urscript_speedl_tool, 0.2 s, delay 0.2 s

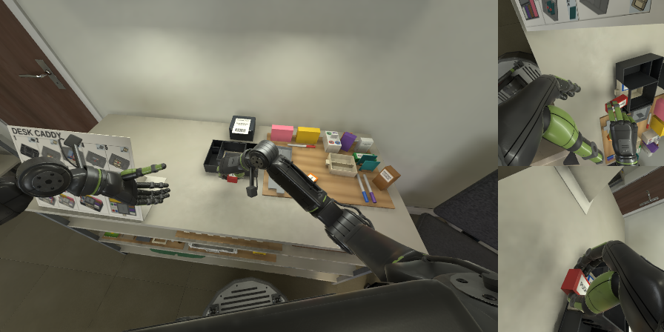R -61 538 399, 1 95 32, -99 -3 14, 33, tips 15 22 124, 24 71 126, 6 71 125, -10 43 55, -22 42 51. L -244 411 297, 88 24 41, 29 -95 -7, 96, tips 15 12 123, 21 -106 124, 4 -106 125, -13 -107 122, -28 -104 102. Base. Head -8 50. Camera 617, 0 77 64, 100 0 0

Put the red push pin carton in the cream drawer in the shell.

speedl(in_tool([-0.069, 0.002, 0.033, 0.05, 0.07, -0.05]), a=5) # right
rq_move(206) # right
set_thumb([0.000, 0.000, 0.000]) # right
set_index([0.000, 0.000, 0.000]) # right
set_middle([0.000, 0.000, 0.000]) # right
set_ring([0.000, 0.000, 0.000]) # right
set_little([0.000, 0.000, 0.000]) # right
speedl(in_tool([0.000, 0.000, 0.000, 0.00, 0.00, 0.00]), a=5) # left
rq_move(0) # left
set_thumb([0.000, 0.000, 0.000]) # left
set_index([0.000, 0.000, 0.000]) # left
set_middle([0.000, 0.000, 0.000]) # left
set_ring([0.000, 0.000, 0.000]) # left
set_little([0.000, 0.000, 0.000]) # left
set_base([0.000, 0.000, 0.00])
set_head([0.00, 0.00])
